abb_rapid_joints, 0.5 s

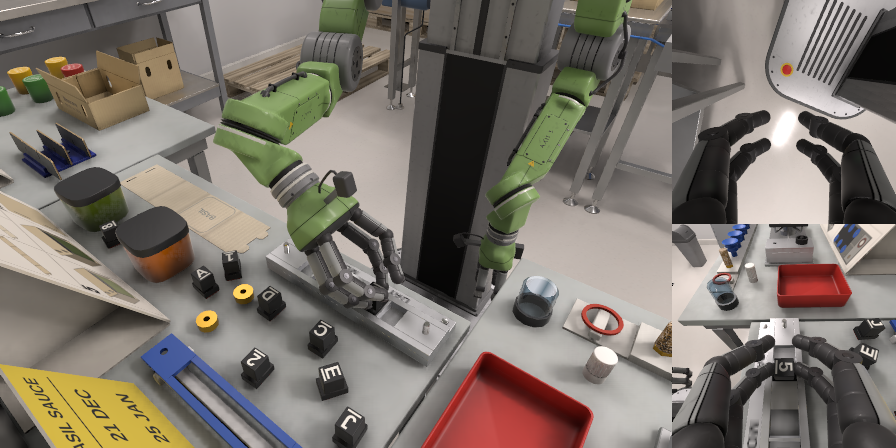R joints -20 13 27 60 79 -97 49, 530 165 910, -1 79 -61, 100 1 0, 18, tips 18 -17 146, 18 17 147, -18 18 147, -18 -18 147. L joints -4 -49 21 81 17 -61 42, 127 195 577, 0 0 -100, -93 -36 0, 30, tips 18 23 147, 18 -23 146, -18 -23 146, -18 23 146. Torso joints 733. Base. Camera 844 365 1317, -59 -50 -64, -63 78 -3
T_ROB_R: MoveAbsJ [-19.9,12.8,27.0,59.7,78.7,-97.0,49.0], vmax, fine, tool0;
T_ROB_R: g_MoveTo 18.1;
T_ROB_R: Set_thumb [18.4,-17.0,146.5];
T_ROB_R: Set_index [18.4,17.1,146.6];
T_ROB_R: Set_middle [-18.4,17.7,146.6];
T_ROB_R: Set_ring [-18.4,-18.1,147.2];
T_ROB_L: MoveAbsJ [-4.1,-48.9,20.6,80.7,16.6,-61.4,42.0], vmax, fine, tool0;
T_ROB_L: g_MoveTo 30.4;
T_ROB_L: Set_thumb [18.5,23.1,146.5];
T_ROB_L: Set_index [18.4,-23.2,146.4];
T_ROB_L: Set_middle [-18.4,-23.2,146.4];
T_ROB_L: Set_ring [-18.4,23.3,146.5];
Set_torso [732.6];
Set_base [0.0,0.0,0.0];

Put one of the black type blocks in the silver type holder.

T_ROB_R: MoveAbsJ [-19.9,12.7,27.1,59.8,78.6,-97.0,49.0], vmax, fine, tool0;
T_ROB_R: g_MoveTo 34.0;
T_ROB_R: Set_thumb [18.4,-25.0,146.5];
T_ROB_R: Set_index [18.4,25.1,146.6];
T_ROB_R: Set_middle [-18.4,21.8,145.2];
T_ROB_R: Set_ring [-18.4,-22.0,144.9];
T_ROB_L: g_MoveTo 30.5;
T_ROB_L: Set_thumb [18.4,23.4,146.9];
T_ROB_L: Set_index [18.4,-23.1,147.1];
T_ROB_L: Set_middle [-18.4,-23.1,147.1];
T_ROB_L: Set_ring [-18.4,23.1,147.1];
Set_base [0.1,0.1,0.0];
